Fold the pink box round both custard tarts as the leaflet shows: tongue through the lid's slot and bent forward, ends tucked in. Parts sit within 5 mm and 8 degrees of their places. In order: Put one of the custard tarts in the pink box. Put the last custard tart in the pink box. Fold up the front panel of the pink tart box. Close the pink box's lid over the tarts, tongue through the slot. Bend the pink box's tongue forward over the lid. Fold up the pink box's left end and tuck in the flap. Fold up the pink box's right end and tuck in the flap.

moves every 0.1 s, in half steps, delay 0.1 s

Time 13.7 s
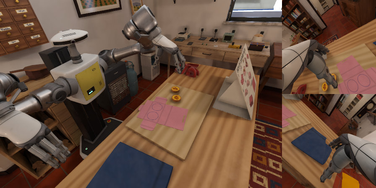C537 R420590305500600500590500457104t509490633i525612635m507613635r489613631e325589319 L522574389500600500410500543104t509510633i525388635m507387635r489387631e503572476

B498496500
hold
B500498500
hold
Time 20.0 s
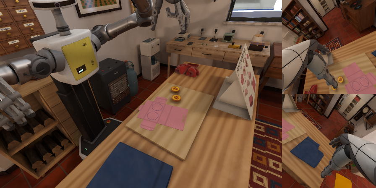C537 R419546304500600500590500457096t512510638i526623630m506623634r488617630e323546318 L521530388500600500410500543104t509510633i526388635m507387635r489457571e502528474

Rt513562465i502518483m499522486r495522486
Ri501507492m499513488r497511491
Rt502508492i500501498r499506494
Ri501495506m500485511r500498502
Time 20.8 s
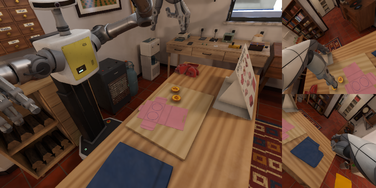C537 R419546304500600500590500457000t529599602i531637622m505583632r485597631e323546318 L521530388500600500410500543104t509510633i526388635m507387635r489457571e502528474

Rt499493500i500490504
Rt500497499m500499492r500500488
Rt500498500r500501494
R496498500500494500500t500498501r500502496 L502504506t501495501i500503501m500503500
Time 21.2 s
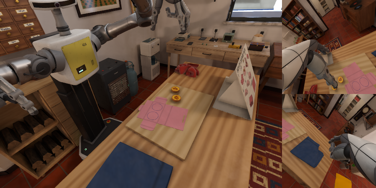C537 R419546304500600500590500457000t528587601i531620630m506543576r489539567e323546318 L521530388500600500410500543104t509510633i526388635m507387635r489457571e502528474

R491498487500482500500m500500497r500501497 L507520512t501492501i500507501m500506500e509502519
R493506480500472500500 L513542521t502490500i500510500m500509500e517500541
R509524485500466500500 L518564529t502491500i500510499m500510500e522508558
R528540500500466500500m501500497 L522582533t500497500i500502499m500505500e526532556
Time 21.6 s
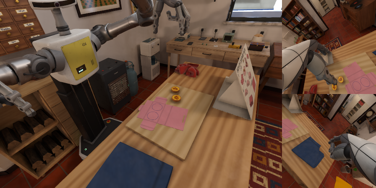C537 R418546302500600500593500464000t527586602i531618631m505543574r489541563e323547318 L522533389500600500410500543094t510503634i526394636m506392635r489457571e504528479

R541548521500466500500 L528594536t500497500i500502500m500505500e527554548
R546546533498466498500 L530598536t500497500i500502500m500501500e525564544
R548546539498466498500m500500497 L528602536t500489500i500507501m500504500r500500498
R545544543500466498500 L524602534t500499500i500502500m500502500r499500500
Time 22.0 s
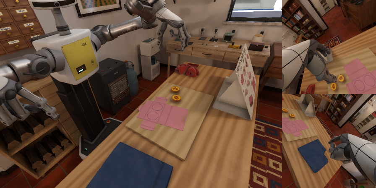C537 R426556303500600500600500492000t527586602i531618631m506543573r489541563e324546317 L528554396500600500410500543079t511496634i526401635m506401635r489457571e509537490

R543544549500466498500 L522604533t500502500r500500501
R541546553500466498500 L524606534r500500501
R543546555500466498500m500500498 L526604534i500499500
R541544551502466498500e539352547 L526602534e505558540
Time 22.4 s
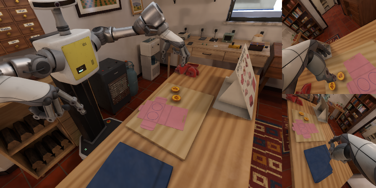C537 R435566312500600500599500516000t527586602i531618631m506544571r489541563e327538318 L533575402500600500410500543076t511495634i526403635m506403635r489457571e513552500

R539542545500466498500e559354550 L524600534e502566536
R541542545500468498500 L522600533e498574532
R545546547500466498500 L522602530
R545550545502466498500 L520604525
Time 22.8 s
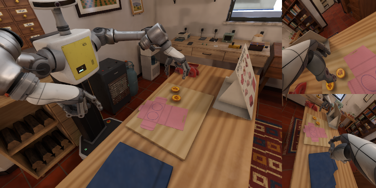C537 R443574320499600499593501537000t527586602i531618631m505544571r489541563e337512326 L538594408500600500410500544077t511495634i526402635m506403635r489457571e513565508

R543550541502466498500 L521602521
R536548536502466498500e575506487 L519596519
R528542530500468498500e565516486 L515584515
R519538523500474498500 L509568509
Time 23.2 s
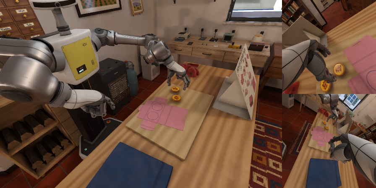C537 R453586329500600500579500561000t527586602i531618631m505544571r489541563e353508326 L543618413499600501410499543077t511495634i526402635m506403635r489457571e511578513

R511532517502484498500 L506554504
R505522510 L504534502
R500512506500500500500 L500516502
hold
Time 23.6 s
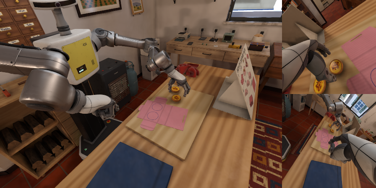C537 R456593332500600501571499570000t527586602i531618631m505544571r489541563e360511325 L545630414500600500410499543077t511495634i526402635m506403635r489457571e510585514

hold
hold
hold
hold
R498494504 L500496504
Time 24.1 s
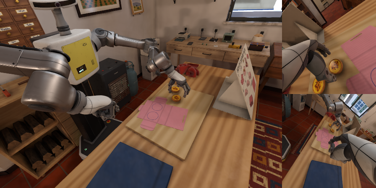C537 R456593332500600500571500570000t527586602i531618631m505544571r489541563e361510325 L545631414500600500410500543077t511495634i526402635m506403635r489457571e509585514

hold
hold
hold
R500498504
L498500502
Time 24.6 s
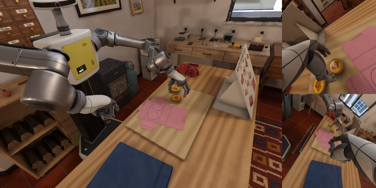C537 R456593332500600500571500570000t527586602i531618631m505544571r489541563e360510325 L545631414500600500410500543077t511495634i526402635m506403635r489457571e510585514

L498514502e498504498
L498534502e496514498
L498540502e494520498
L498534502
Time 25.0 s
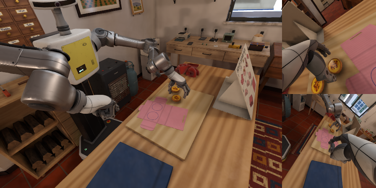C537 R456593333500600500571500570000t527586602i531618631m505544571r489541563e361510325 L545633414500600500410500543077t511495634i526402635m506403635r489457571e509586514

L500518504
L498508504
hold
hold
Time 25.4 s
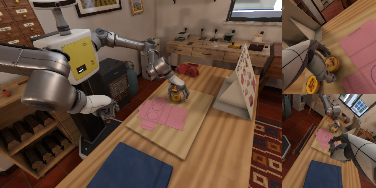C537 R456593333500600500571500570000t527586602i531618631m505544571r489541563e361510325 L545639414500600500410500543077t511495634i526402635m506403635r489457571e508589514

Li500501500m500501500
Lt501497500i500505500m500505500
Lt501493500i500508500m500508500
Lt502490500i500510500m500510500
Lt502489500i500510500m500510500
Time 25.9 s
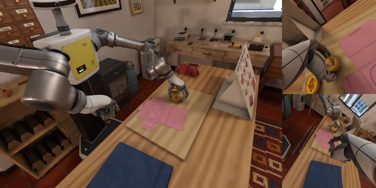C537 R456593333500600500571500570000t527586602i531618631m505544571r489541563e361510325 L545639414500600500410500543065t512490634i526409635m506409635r489457571e508589514

Lt502490500i500505500m500505500
Lt500502500i499500500m500505500
Lt500499500i499502500m500501500
Lt500496499i500504499m500502499r500500497
Lt500494499
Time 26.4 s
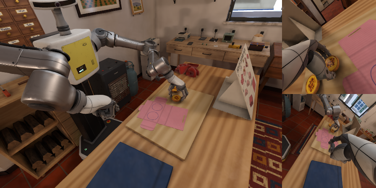C537 R456593333500600500571500570000t527586602i531618631m505544571r489541563e361510325 L545639414500600500410500543055t513486634i525414636m506416636r489457571e508589514

Lt500493500i500503500m500502500r500500497
Lt500494500i499504500r500500497
Lt500494500r500500497
Lr500499497
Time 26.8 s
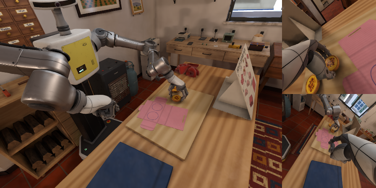C537 R456593333500600500571500570000t527586602i531618631m505544571r489541563e361510325 L545639414500600500410500543053t513485634i526415635m506416636r489457567e508589514

L498486500
L494472498
L479460487
L464454476
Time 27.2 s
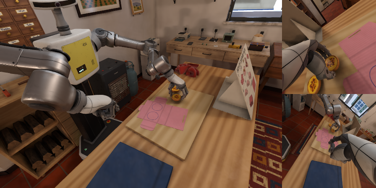C537 R456593333500600500571500570000t527586602i531618631m505544571r489541563e361510325 L544636413500600500410500543053t513485634i525415635m506416636r489456564e509588514

L446456460
L437466452e501490448
L429478447500500500500e500496442
L429484447e496500438
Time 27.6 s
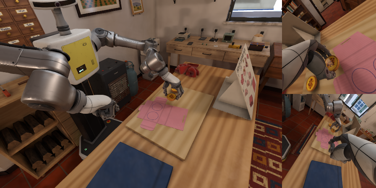C537 R456593333500600500571500570000t527586602i531618631m505544571r489541563e361510325 L533628404500600500410500543053t513485634i525415635m506416636r489456564e509586507

L425492447e490508435
L423496445e486508431
L423504449e484512433
L429508453e482514439
